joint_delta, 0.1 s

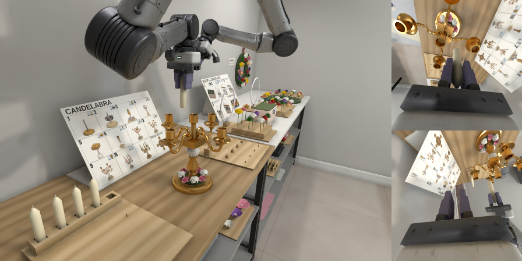R joints -38 23 12 140 52 -79 -49, 222 -255 390, 28 49 -82, -86 50 0, 15. L joints 31 19 -91 125 32 -105 -10, 197 5 349, 1 1 -100, 95 -32 0, 20. Torso joints 724. Base. Camera 0 749 473, 19 -92 -34, -98 -21 2

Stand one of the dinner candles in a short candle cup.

R500500500500501500500500 L475449475486473476532495 B500500500
